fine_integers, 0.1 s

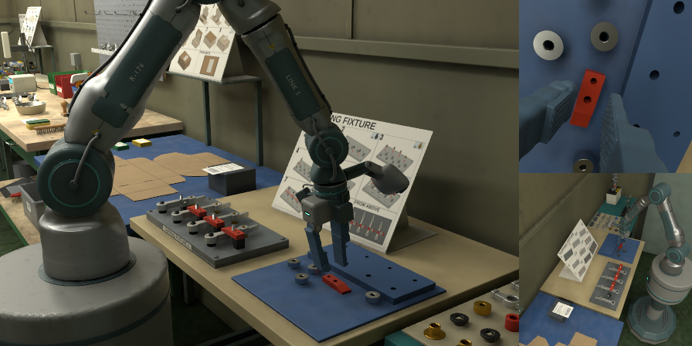R 466 -216 51, 14 -1 -99, 98 -15 14, 29. Base. Camera -344 -984 560, 60 75 -28, 78 -63 -3
46562,-21623,5125,23059,19836,1533,2859,0,0,0

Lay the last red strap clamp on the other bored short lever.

46747,-22094,4383,23238,19481,1358,2859,-20,5,-1
